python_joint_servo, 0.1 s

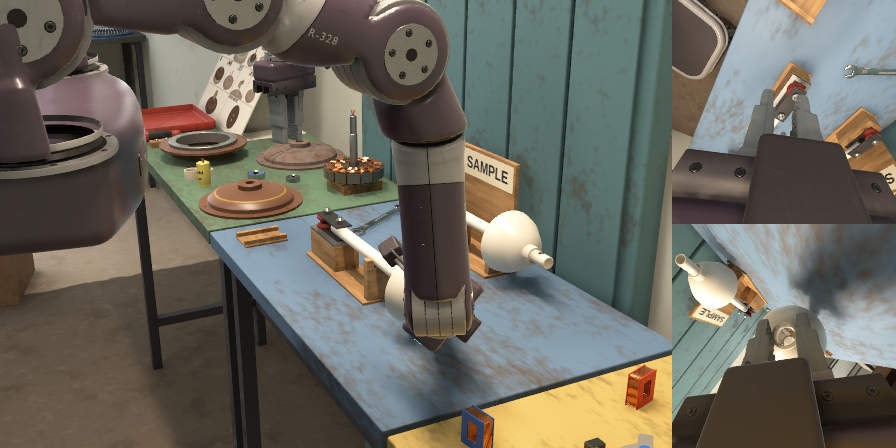R joints -8 87 12 76 -59 -59 131, 513 42 884, 38 80 -48, -69 -10 -72, 25. L joints 38 37 28 83 0 32 82, 400 451 1034, 0 0 -100, 87 50 -1, 21. Torso joints 885. Camera 125 -855 1368, 25 90 -35, 96 -27 -2
right.servo_j([-0.143, 1.522, 0.203, 1.321, -1.032, -1.027, 2.282])
right.gripper.move(0.025)
left.servo_j([0.658, 0.650, 0.487, 1.449, 0.001, 0.559, 1.436])
left.gripper.move(0.021)
torso.move(0.885)

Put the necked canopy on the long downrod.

right.servo_j([-0.159, 1.518, 0.205, 1.324, -1.015, -1.027, 2.280])
right.gripper.move(0.000)
